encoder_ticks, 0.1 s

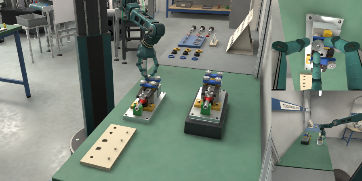R joints -14 58 16 -8 -110 -11, 565 111 133, 7 2 -100, 90 43 7, 34, tips 0 -25 152, 22 13 152, -22 12 152. Torso joints 838. Base. Camera 1832 -442 699, -84 33 -43, 37 93 -2
1884,2713,2226,1962,802,1920,34,0,-25,152,22,13,152,-22,12,152,838,0,0,2048

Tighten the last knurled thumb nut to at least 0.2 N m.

1850,2665,2323,1788,795,1643,33,0,-25,152,22,12,152,-22,12,152,838,0,0,2048
